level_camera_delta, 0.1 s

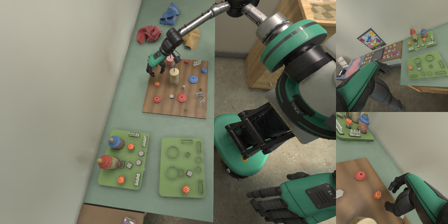R -83 699 529, 0 100 1, -96 0 -28, 31, tips 15 24 124, 23 70 125, 6 70 125, -10 40 66, -21 39 60. L 247 436 -27, 0 100 0, 92 0 39, 96, tips 15 12 123, 21 -106 124, 4 -106 125, -13 -107 122, -28 -104 102. Base. Camera 797, -3 92 39, 100 3 0

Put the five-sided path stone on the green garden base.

R487509554499505500501t500500500i500500500m500500500r500500500l500500500 L500500500 B500500500
